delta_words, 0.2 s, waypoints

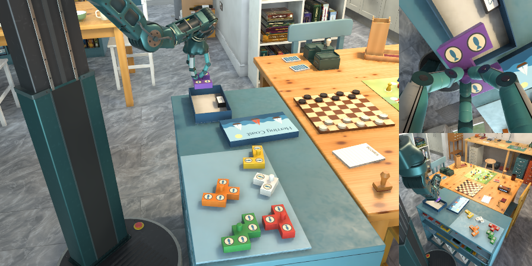R -36 584 1394, 0 100 0, 62 0 -79, 9, tips 0 -12 151, 11 6 152, -12 7 152. Base. Camera 773, -2 52 85, 100 5 0

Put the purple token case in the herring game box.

R down 11 open 11t500523485i470483476m531482474 B500500500
